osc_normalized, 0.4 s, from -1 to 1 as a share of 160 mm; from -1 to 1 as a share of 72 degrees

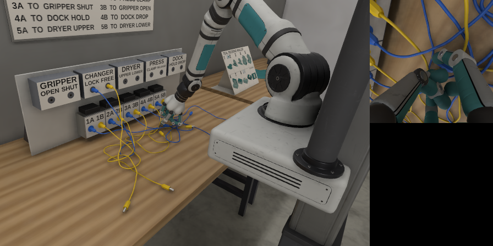R 639 -194 37, 48 11 -87, -82 42 -40, 32, tips 0 29 99, 15 -5 147, 16 22 108, -9 13 147, 15 4 119. Base. Camera -81 675 593, 51 -74 -45, -80 -60 9

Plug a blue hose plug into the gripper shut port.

[0.031, -0.003, -0.107, 0.000, 0.000, 0.000, 0.60, 0.000, 0.000, 0.000, 0.000, 0.000, 0.000, 0.000, 0.000, 0.000, 0.000, 0.000, 0.000, 0.000, 0.000, 0.000, 0.000, 0.000, 0.000]
